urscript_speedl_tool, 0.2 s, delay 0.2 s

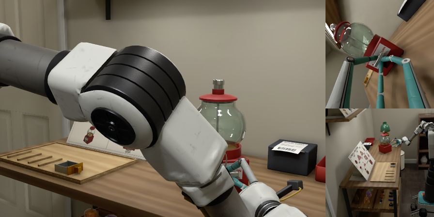R 157 293 849, -19 -2 98, -2 100 2, 6, tips 0 -13 198, 5 6 197, -3 7 197. Base. Camera 359, 0 15 99, 100 0 0

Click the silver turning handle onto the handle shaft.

speedl(in_tool([0.001, 0.002, 0.004, 0.00, 0.00, 0.00]), a=5)
rq_move(245)
set_thumb([0.000, -0.063, 0.018])
set_index([0.054, 0.038, 0.023])
set_middle([-0.048, 0.043, 0.023])
set_base([0.000, 0.000, 0.00])
